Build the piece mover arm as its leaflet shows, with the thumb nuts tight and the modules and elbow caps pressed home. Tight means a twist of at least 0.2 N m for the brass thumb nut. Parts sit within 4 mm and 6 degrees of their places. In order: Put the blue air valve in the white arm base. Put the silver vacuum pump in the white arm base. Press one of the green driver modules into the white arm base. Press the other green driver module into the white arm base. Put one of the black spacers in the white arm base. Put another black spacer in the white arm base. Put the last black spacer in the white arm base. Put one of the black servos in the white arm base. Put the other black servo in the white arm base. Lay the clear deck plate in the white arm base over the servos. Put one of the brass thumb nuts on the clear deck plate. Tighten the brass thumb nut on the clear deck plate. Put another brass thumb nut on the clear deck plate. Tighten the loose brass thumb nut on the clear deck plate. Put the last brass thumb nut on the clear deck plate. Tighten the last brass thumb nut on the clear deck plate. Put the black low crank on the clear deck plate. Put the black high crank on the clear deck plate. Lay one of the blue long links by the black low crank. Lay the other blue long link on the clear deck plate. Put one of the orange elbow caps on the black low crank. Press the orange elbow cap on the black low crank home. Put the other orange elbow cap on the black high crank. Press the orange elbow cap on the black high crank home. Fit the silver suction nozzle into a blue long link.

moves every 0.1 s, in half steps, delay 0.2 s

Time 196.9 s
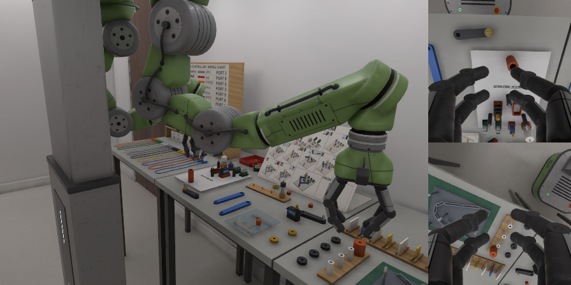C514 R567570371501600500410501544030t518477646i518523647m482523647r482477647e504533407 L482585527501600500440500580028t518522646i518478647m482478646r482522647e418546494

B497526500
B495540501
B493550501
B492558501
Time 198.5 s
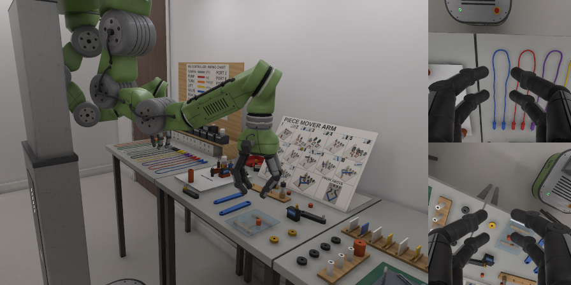C514 R527570411501600500410501543030t518477646i518523647m482523647r482477647e464533445 L442586566500600500439500579028t518522646i518478647m482478646r482522647e377546532

hold
hold
hold
hold
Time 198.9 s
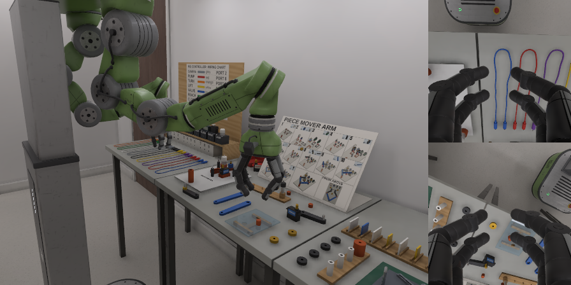C514 R528570411500600500410500543030t518477646i518523647m482523647r482477647e464533445 L442586566500600500439500579028t518522646i518478647m482478646r482522647e377546532

R510504513500492500500t500498500i500502500m500502500r500498500 L500482500
R523510530500484500500 L505464506500498500500t500501500i500499500m500499500r500501500
R537516554500472500500t500499500 L519450527500492500500
R551522572500462500500 L538450552500486500500t500501500
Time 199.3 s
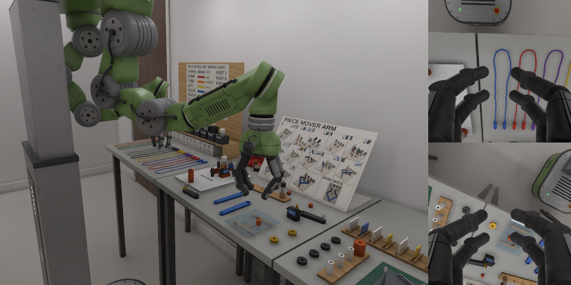C514 R529570411500600500409500542030t518477646i518523647m482523647r482477647e464533446 L442585566500600500439500580028t518522646i518478647m482478646r482522647e377546532

R564526584500454500500 L557464577500478500500
R571530592501448498500 L564484594500474500500
R573530596501446498500 L546492608500468500500
R571530597501448498500 L514494617501466498500
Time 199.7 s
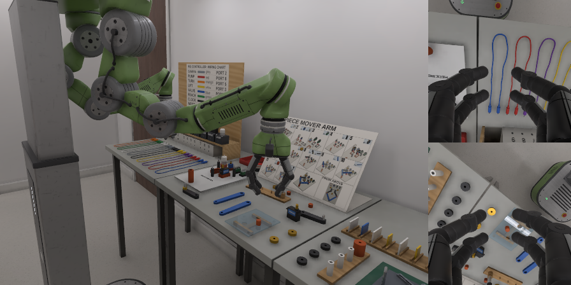C514 R539575424500600500402500518033t518476646i518525647m482525647r482475647e469535448 L450576575500600500432500573030t518523647i518477647m482477646r482523647e388540538

R568528595500448497500 L468492611501466498500
R567528594500448497500 L431492601503468500500
R565528590502448497500 L408494588503470500500
R561532582502454497500 L401494580503470500500
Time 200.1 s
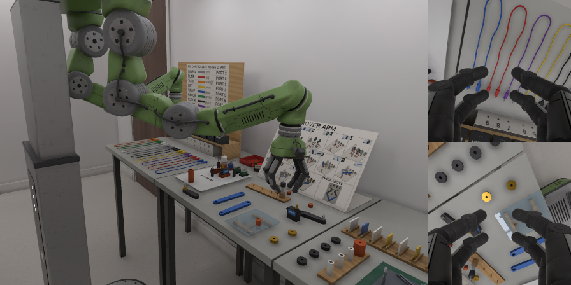C514 R554582444499600500402499481033t518476646i518525647m482525647r482475647e480536452 L454574598500600499417501556030t518523647i518477647m482477646r482523647e400538550

R547544561502466497500 L394496573503472500500
R530552540500478497500 L391496567502472501500
R513552520500488497500 L385496558502472501500
R502542507 L383494551502472501500
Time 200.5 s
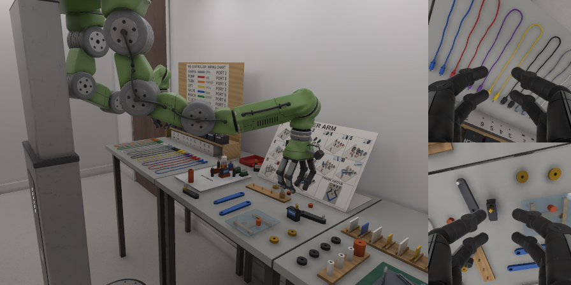C514 R566589461499600500413499451033t518476646i518525647m482525647r482475647e490535458 L435573615501600500407501537030t518523647i518477647m482477646r482523647e395537554

R498524499502500497500 L378494540502472501500
L376494534500470503500
L375496525500470503500
L374496517500472503500
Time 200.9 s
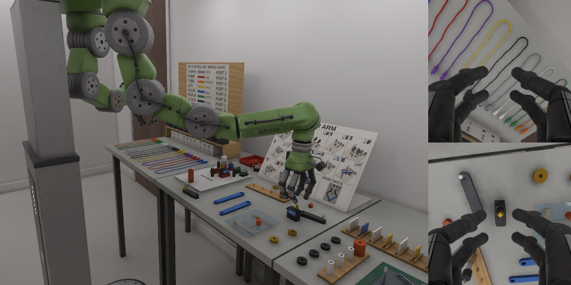C514 R568598464499600500416499446033t518476646i518525647m482525647r482475647e492538459 L411572626501600500402501518030t518523647i518477647m482477646r482523647e390536557

L373496508500472503500
L374496500500472503500
L379496493500474503500
L392496490500476503500
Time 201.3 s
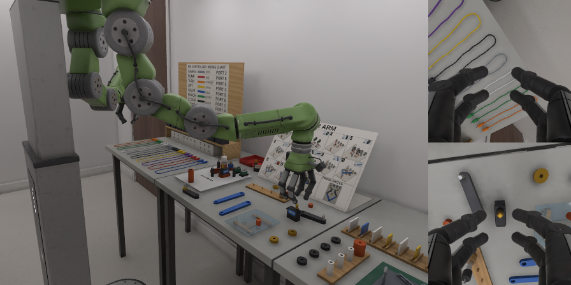C514 R568598463500600500416500446033t518476646i518525647m482525647r482475647e491538459 L386571630501600500400501498030t518523647i518477647m482477646r482523647e384535558

L416496491499482502500
L442498493500488500500
L470498497502494501500
hold
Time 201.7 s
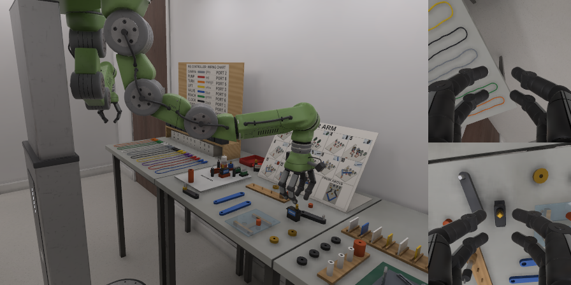C514 R568598463500600500416500446033t518476646i518525647m482525647r482475647e491538459 L364570629500600500402500481030t518523647i518477647m482477646r482523647e378534558

hold
Re500482500 Le504460491
hold
hold
